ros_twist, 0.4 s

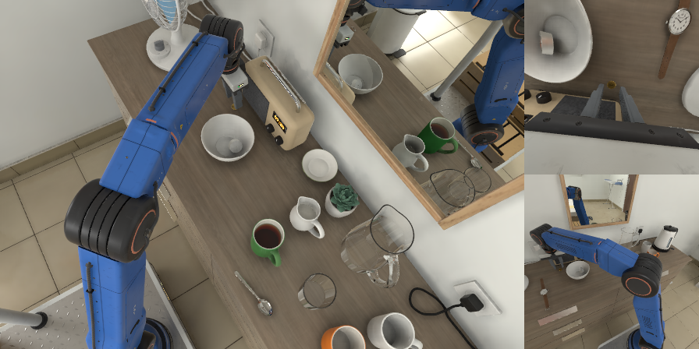R 885 366 44, 17 -1 -99, 0 100 -1, 37. Camera 507 -199 952, 31 31 -90, 83 -54 10

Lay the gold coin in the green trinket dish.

twist: {linear: {x: 0.017, y: 0.002, z: -0.044}, angular: {x: 0.00, y: 0.00, z: 0.00}}
gripper: {position: 0.037}
